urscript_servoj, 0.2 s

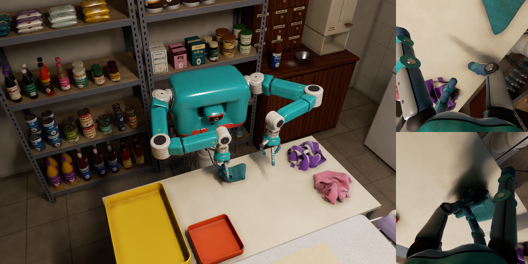R joints 80 30 -67 104 83 -95 -7, 392 -46 82, 0 0 -100, -9 100 0, 1, tips 0 -5 124, 85 0 118, 0 9 124, -76 0 122. L joints 82 62 -70 118 -86 88 -32, 401 211 122, 0 0 -100, -26 -97 0, 34, tips 0 24 123, 97 0 108, 0 -23 123, -95 0 110. Torso joints 405. Base. Camera 1488 -460 1307, -74 20 -64, 28 96 -2
servoj([1.3895, 0.5252, -1.1758, 1.8231, 1.4499, -1.6518, -0.1190]) # right
rq_move(253) # right
set_thumb([0.000, -0.005, 0.124]) # right
set_index([0.085, 0.000, 0.118]) # right
set_middle([0.000, 0.009, 0.124]) # right
set_ring([-0.076, 0.000, 0.122]) # right
servoj([1.4253, 1.0889, -1.2256, 2.0661, -1.4937, 1.5312, -0.5544]) # left
rq_move(187) # left
set_thumb([0.000, 0.024, 0.123]) # left
set_index([0.097, 0.000, 0.108]) # left
set_middle([0.000, -0.023, 0.123]) # left
set_ring([-0.095, 0.000, 0.110]) # left
set_torso([0.405])
set_base([0.000, 0.000, 0.0000])

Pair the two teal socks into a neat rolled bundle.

servoj([1.4154, 0.4924, -1.1662, 1.7949, 1.4656, -1.6656, -0.1095]) # right
rq_move(255) # right
set_thumb([0.000, 0.015, 0.110]) # right
set_middle([0.000, -0.018, 0.105]) # right
set_ring([-0.075, 0.000, 0.122]) # right
servoj([1.4162, 1.1508, -1.2092, 2.0705, -1.4727, 1.5385, -0.6101]) # left
rq_move(186) # left
set_middle([0.000, -0.024, 0.123]) # left
set_ring([-0.097, 0.000, 0.108]) # left
set_base([0.000, 0.000, -0.0005])
